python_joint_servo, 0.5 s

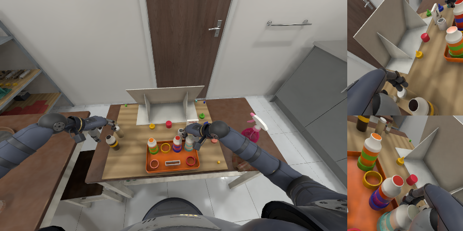R joints 16 38 -39 118 35 -66 12, 443 -123 102, -2 2 -100, 79 61 -1, 38, tips 15 19 124, 24 72 126, 6 72 125, -10 43 56, -22 42 51. L joints 23 67 -35 111 72 -53 -10, 481 295 161, -1 1 -100, -76 65 1, 66, tips 15 -7 124, 24 -87 125, 6 -87 125, -10 -40 66, -22 -39 59. Torso joints 745. Base. Camera 126 -7 701, 63 -6 -77, -9 -100 0
right.servo_j([0.285, 0.672, -0.679, 2.065, 0.616, -1.159, 0.205])
right.gripper.move(0.038)
right.move_thumb(0.015, 0.019, 0.124)
right.move_index(0.024, 0.072, 0.126)
right.move_middle(0.006, 0.072, 0.125)
right.move_ring(-0.010, 0.043, 0.056)
right.move_little(-0.022, 0.042, 0.051)
left.servo_j([0.405, 1.163, -0.609, 1.932, 1.261, -0.920, -0.170])
left.gripper.move(0.066)
left.move_thumb(0.015, -0.007, 0.124)
left.move_index(0.024, -0.087, 0.125)
left.move_middle(0.006, -0.087, 0.125)
left.move_ring(-0.010, -0.040, 0.066)
left.move_little(-0.022, -0.039, 0.059)
torso.move(0.745)
base.move(0.000, 0.000, 0.000)

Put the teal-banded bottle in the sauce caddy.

right.servo_j([0.285, 0.672, -0.679, 2.064, 0.617, -1.160, 0.205])
right.gripper.move(0.044)
right.move_thumb(0.015, 0.016, 0.124)
right.move_index(0.024, 0.076, 0.126)
right.move_middle(0.006, 0.075, 0.125)
right.move_ring(-0.010, 0.044, 0.056)
right.move_little(-0.021, 0.042, 0.051)
left.move_index(0.024, -0.088, 0.125)
left.move_middle(0.006, -0.087, 0.126)
left.move_ring(-0.010, -0.040, 0.065)
left.move_little(-0.021, -0.039, 0.060)
